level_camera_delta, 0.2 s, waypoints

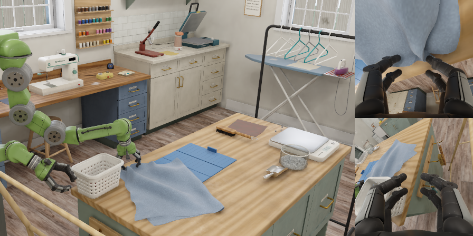R -404 887 1491, 85 53 -1, -31 48 -82, 28, tips 19 -22 146, 18 22 147, -18 22 147, -18 -22 147. L -199 999 1891, 12 94 31, -97 18 -15, 51, tips 19 32 145, 18 -35 147, -18 -35 147, -18 35 147. Camera 1924, 2 36 93, 100 -5 0

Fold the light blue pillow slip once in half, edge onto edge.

R500500500500500500501t500500500i500500500m500500500r500500500 L497502498501500495517t500515501i500497500m500498500r500502500
